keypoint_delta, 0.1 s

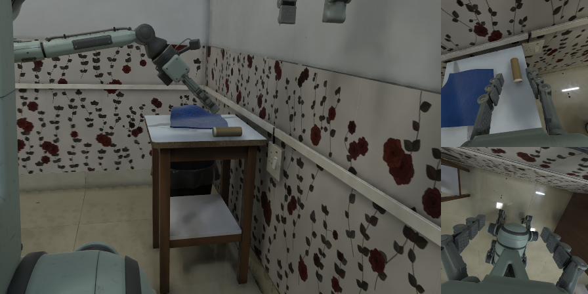R 110 -16 510, 0 100 0, 25 0 -97, 116. L -20 188 1016, 69 71 17, 24 0 -97, 52. Camera 761, 1 29 96, 100 -5 0

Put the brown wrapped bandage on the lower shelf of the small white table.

L504506502
